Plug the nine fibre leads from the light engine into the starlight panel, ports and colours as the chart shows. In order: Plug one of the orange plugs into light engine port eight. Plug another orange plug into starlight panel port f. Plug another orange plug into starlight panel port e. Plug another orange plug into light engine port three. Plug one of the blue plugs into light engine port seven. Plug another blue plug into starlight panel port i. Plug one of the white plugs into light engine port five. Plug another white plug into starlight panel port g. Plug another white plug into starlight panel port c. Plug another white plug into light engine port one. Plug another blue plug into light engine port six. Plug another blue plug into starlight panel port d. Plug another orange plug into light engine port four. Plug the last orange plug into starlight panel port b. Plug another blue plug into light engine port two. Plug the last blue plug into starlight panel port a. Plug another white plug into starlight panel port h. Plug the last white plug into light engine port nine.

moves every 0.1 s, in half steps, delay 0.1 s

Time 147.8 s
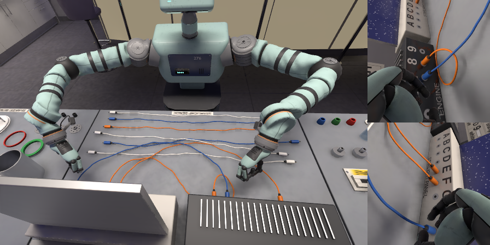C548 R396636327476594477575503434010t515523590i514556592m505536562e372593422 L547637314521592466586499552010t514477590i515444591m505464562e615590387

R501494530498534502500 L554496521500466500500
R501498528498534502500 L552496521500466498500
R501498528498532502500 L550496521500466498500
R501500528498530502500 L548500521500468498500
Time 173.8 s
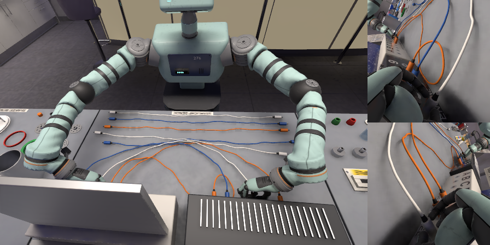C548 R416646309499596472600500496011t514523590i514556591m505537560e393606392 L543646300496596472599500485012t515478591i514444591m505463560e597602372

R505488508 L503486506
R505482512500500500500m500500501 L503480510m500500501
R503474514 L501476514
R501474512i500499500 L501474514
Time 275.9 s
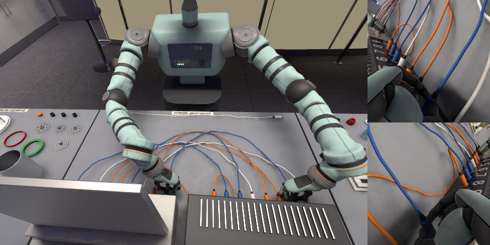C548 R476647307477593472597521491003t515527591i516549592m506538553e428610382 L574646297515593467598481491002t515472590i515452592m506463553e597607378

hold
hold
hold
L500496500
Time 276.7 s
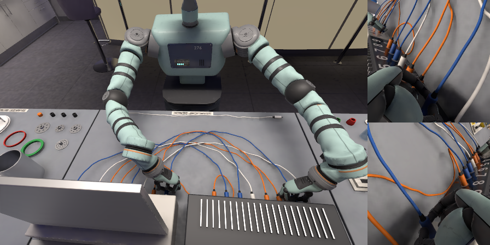C548 R476647307477593472597521491003t515527591i516549592m506538553e428610382 L574646297515593467598481491002t516471590i516452592m506463553e596607378

hold
L498498496
L497498494
L497496492
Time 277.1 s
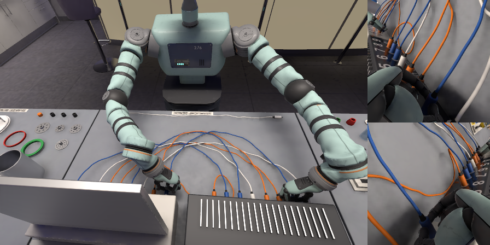C548 R476647307477593472597521491003t515527591i516549592m506538553e428610382 L574646296515593467598481491002t516471590i516452592m506463553e595606377

hold
L495496494
L497498494
L498498496
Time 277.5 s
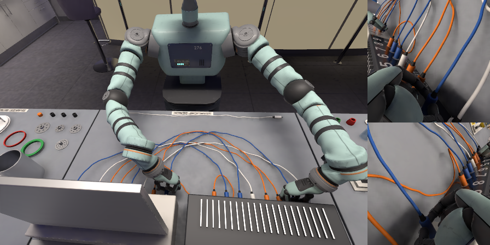C548 R477647307477593472597521491003t515527591i516549592m506538553e428610382 L574646295515593467598481491002t516471589i516451592m506463553e594606376

hold
hold
L498498502
L498498504
L499498506
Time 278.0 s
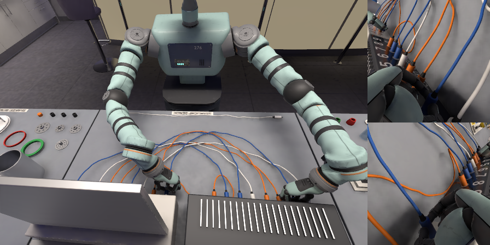C548 R476647307477593472597521491003t515527591i516549592m506538553e428610382 L574646295515593467598481491002t516471589i516452592m506463553e595606377

L499498508t501486494i503515490
L499496508
L499496508
hold
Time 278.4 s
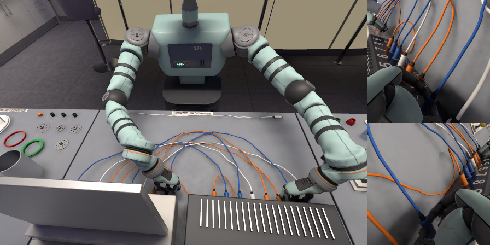C548 R476647307477593472597521491003t515527591i516549592m506538553e428610382 L574646296515593467598481491002t514471590i515452592m506463553e596607378

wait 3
L499496508500500500500
hold
L499496506
hold
hold
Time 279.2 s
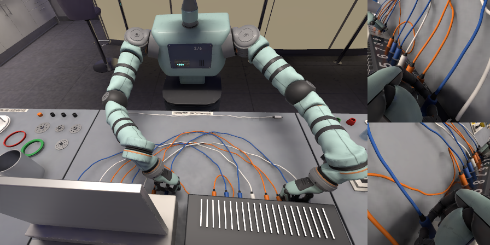C548 R476647307477593472597521491003t515527591i516549592m506538553e427610382 L574646296515593467598481491002t514472590i515452592m506463553e596606378

Rt501506498i501494497
R498494502498500500500t501507497i501493496
R496492500496502500500
R496492500496502500500
R496494498
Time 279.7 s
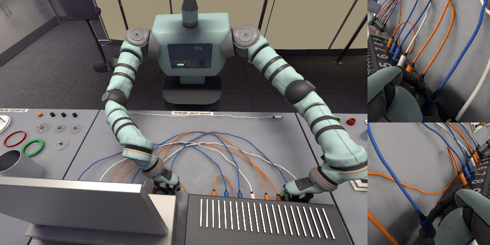C548 R476646306477593470597521490003t515527591i515549591m506538553e427610382 L574646296515593467598481491002t514472590i515452592m506463553e596606378

R496494498498500500500
R498494500
R498494500
R498496500
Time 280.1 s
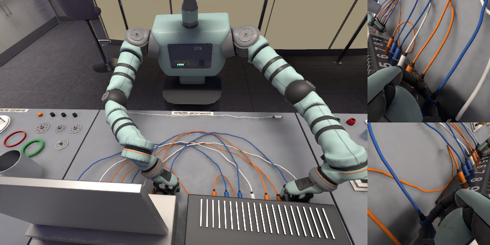C548 R476646305476592470597521490003t515527591i515549591m506538553e428609381 L574646296515593467598481491002t514472590i515452592m506463553e596606378

R498496500
R498496500 Lt504486493
R496496498t501508497i502492496
Rt501510496i502491495
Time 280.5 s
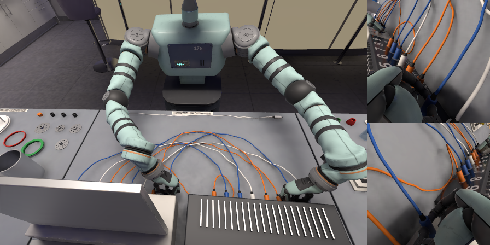C548 R476646304476592470597521490003t516528590i516549591m506538553e429609381 L575646296515593467598481491002t514472590i515452592m506463553e596606378

R496496500t501511495i502489494
Rt501512494i502488492
Rt501513493i502486491
Rt501515493i503485491
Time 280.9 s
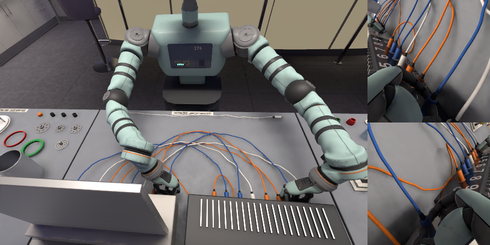C548 R476646304477592469597521490003t516528590i515549591m506538553e429609381 L575646296515593467598481491002t514472590i515452592m506463553e596606378

hold
hold
R492496503t501514493
R492494503
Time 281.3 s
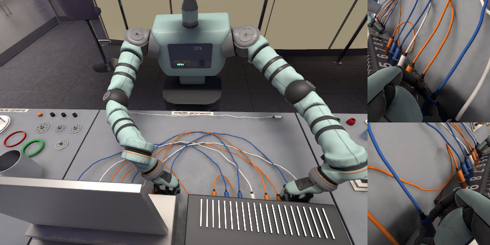C548 R476646304477592469597521490002t516529590i515549592m506538553e429609381 L575646296515593467598481491002t514472590i515452592m506463553e596606378

R492494501
R494494499
R496496496
R496496496
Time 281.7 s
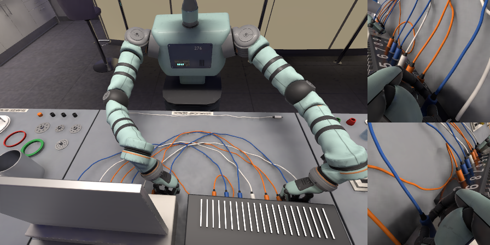C548 R476646304477592470597521490002t516529590i515549592m506538553e429609381 L575646296515593467598481491002t514472590i515452592m506463553e596606378

R494494497
R493494495
R493496495
R494496497
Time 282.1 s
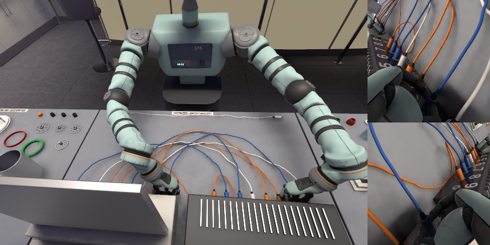C548 R476646303477592470597521490002t516529590i515549592m506538553e430608381 L574646296515593467598481491002t514472590i515452592m506463553e596606378

R494494497
R494494497
R494494497i504485489
R493496495
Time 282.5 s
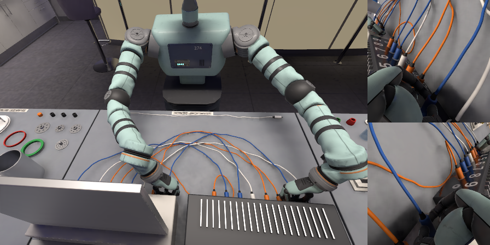C548 R476646302477592469597521490002t516529590i515549592m506538553e431608380 L574646296515593467598481491002t514472590i515451592m506463553e595606377

hold
Rt499513494
R494494497
Lt505486494
hold
R494494501
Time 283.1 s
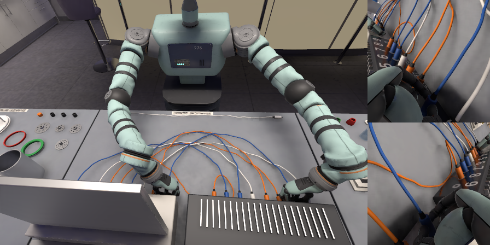C548 R476646302477592469597521490002t517529590i515549591m506538553e431608380 L574646296515593467598481491002t514472590i515451592m506463553e595606377

R495494507
R495494509
R497494510
R497494510
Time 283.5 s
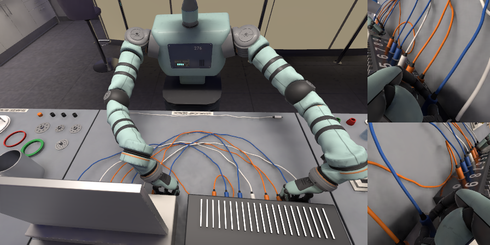C548 R475646303476592469597521490002t515529590i515549592m506538553e430608381 L574646296515593467598481491002t515471590i515451592m506463553e596606378

R497494510
R499494510
hold
hold
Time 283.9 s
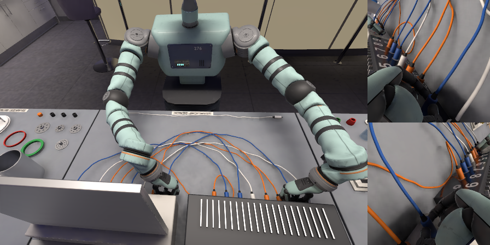C548 R475646303476592470597521489002t513529590i515549592m506538553e429609381 L574646296515593467598481491002t515472590i515451592m506463553e596607378

hold
hold
R499496506
hold
R499494506
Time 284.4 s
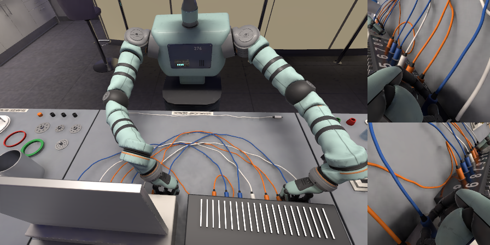C548 R475646303476592470597521489002t513529590i515549592m506538553e429609381 L574646296515593467598481491002t515472590i515451592m506463553e596607378

hold
R498496504
hold
hold
hold
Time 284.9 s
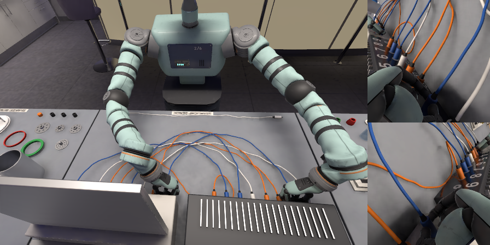C548 R475646303476592470597521489002t514529590i515549592m506538553e429609381 L574646296515593467598481491002t515472590i515451592m506463553e596607378

R499494506t502509496i502488493 Lt503490496i503511493
R499494508t501503499i501496498 L499496506t501497499i501504498
Rt500499500i499500500 Lt500501500i500499500
R499496508t500499500i496502500 Lt500501500
Rt500498500i498502500 Lt501502500i500498500
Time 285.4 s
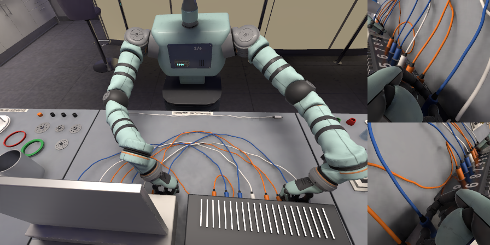C548 R475646304476592470597521490004t513527591i516550592m506538553e429609381 L575646296515593467598481491004t515473591i515450592m506463553e596607378

R498496504i499502499 Lt501502500i500498500
Rt500498499i499502499 Lt500503500i500497500
Lt500502499i500497499
Lt500502499
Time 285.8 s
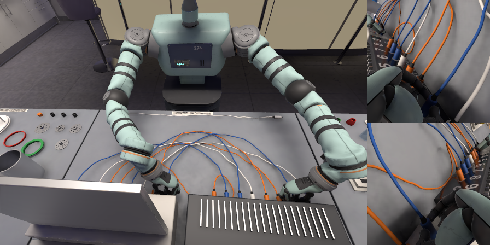C548 R475646304476592469597521490007t513526590i515553591m506538553e429609381 L575646296515593467598481491007t515475591i515449592m506463553e596607378

Rt501500500i500501500m500499504 L496498504i500497500
Rm500498506 Lt500501500
Rm500498506 L496494504i499497501
R498492504m500500505 L495492507i499497501
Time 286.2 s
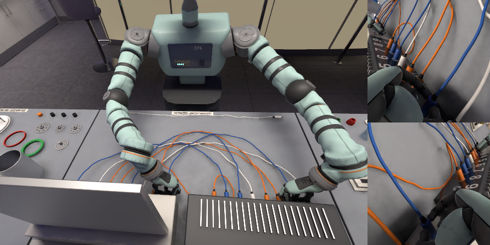C548 R475646304476592469597521490007t514525590i515554591m506536557e429609381 L575646297515593467598481491008t515476590i515448591m506463553e596607378

R501482510m500501504 L493484513t500499500i499497501
R504474518 L494476519t500498500
R507470525 L494466525
R507470525 L495464527m500500501
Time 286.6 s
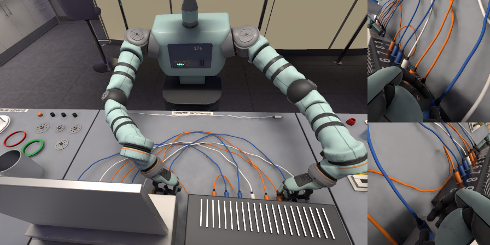C548 R476642306476592469597521489007t514525590i515554591m506537562e426608381 L574643299515593467598481491009t515476590i514445592m506463553e600606380

R504480516 L498478518i500501500m500501505
R501492506 Lm500500505
Lm500500505
Lm500500505
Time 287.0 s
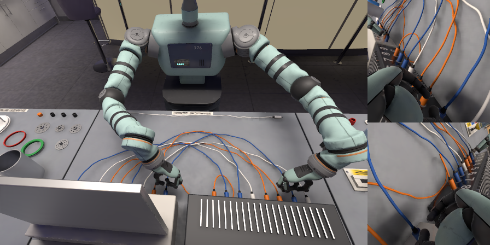C548 R477639308476592469597521489007t514525590i515554591m506537562e425608381 L574639302515593467598481491008t515475590i515446592m506463557e602606381

R498494504 L496494502
R501482506e504490502 L498484504e489490495
R501470506498500498500e509474505 L500470504m499500502e486476497
R499458506e515458509 L500458504e480462500
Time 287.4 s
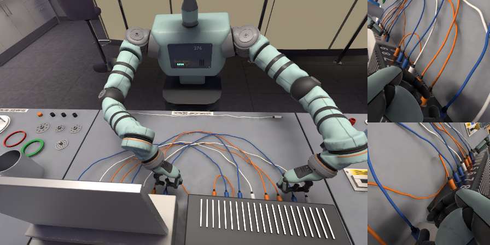C548 R477637308477592469597521489007t514525590i515554591m506537562e425605382 L574638302515593467598481491007t515475590i515446592m506463561e601603381

R497450506e519450510 L499450506e478454500
R498444504e521446508 L497442506e478450498
R498454502e521452508 L498452502e478454498
R498462502e521458508 L498462502e478458498
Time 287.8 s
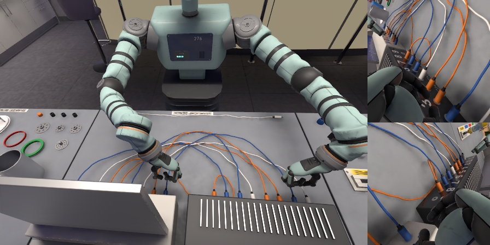C548 R477626309477592469597520489007t514525590i515554591m506537562e429594384 L574626302515593467598481491007t515475590i515446592m505464562e598593382

R498462502e519456508 L498462502e480458500
R498462502e519456508 L498462502e480456500
R498460504e521458508 L498460504e478458500
R498458504e521456508 L498458504e478456498
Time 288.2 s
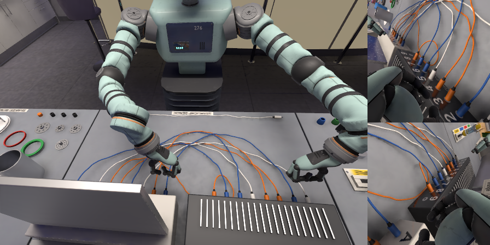C548 R477618309477592469597520489007t514525590i515554591m506537562e432584386 L574618302515593467598481491007t515475590i515446592m505464562e595583382

R498462504e521454506 L496460504e478454498
R498464502e521456506 L498462502e478454498
R498464502e521456506 L498464502e478456498
R498464504e521456506 L498462502e478456498
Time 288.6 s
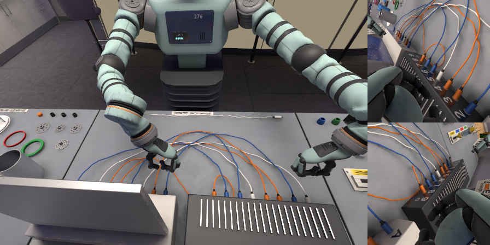C548 R478610309477592469597520489007t514525590i515554591m506537562e435575388 L574610302515593467598481491007t515475590i515446592m505464562e591574383

R496462504e521456506 L496460504e476452496
R496468504e523458506 L496468504e476452498
R498480504e523466506 L496480504e476464496
hold
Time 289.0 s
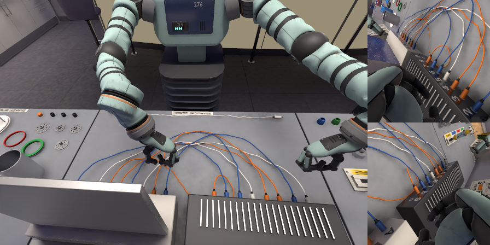C548 R477603309477592469597520489007t514525590i515554591m506537562e439566389 L574603301515593467598481491007t515475590i515446592m505464562e587565383

hold
hold
R498494502500500500500
hold
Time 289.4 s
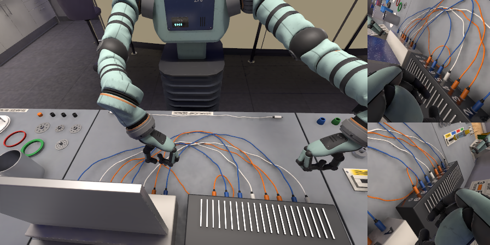C548 R477603308477592469597521489007t514525590i515554591m506537562e439566389 L574604301515593467598481491007t515475590i515446592m505464562e586565383

R495494509500502500500t500497500i499502500 L499494508500498500500t499503500i500498499
R484500524498510500500 L504500522498492500500
R472508539498516500500i500502500 L508506535496484500500
R467510548496520498500t500499501 L508510543496480500500i500499500
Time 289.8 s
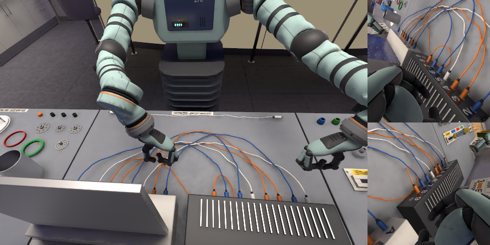C548 R475604311475592470597521484011t514523590i514555591m506537562e432572392 L574604304517593467598481496010t514477590i515444591m505463563e593571387

R465512550496522498500 L509510545498478502500
R461514554498524498500 L509512547498476502500
R458516559498526498500 L509516551496474502500
R454520561496528498500e444546546 L512516555496472502500
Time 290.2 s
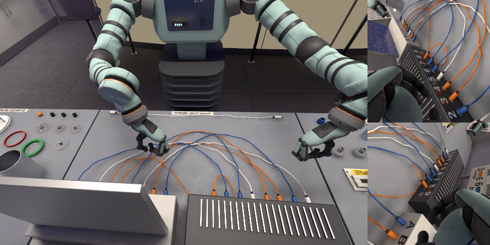C548 R467607322471591471592519467011t514523591i515556591m506537562e417582400 L577608314522592468597481514011t514477590i515444591m505463563e605581399

R450524563496528498500 L512516559496472502500
R449524567498530498500 L512522561496470502500
R447522570496532498500 L514524561496468502500
R445524572496532498500 L515526565496468502500e529530565
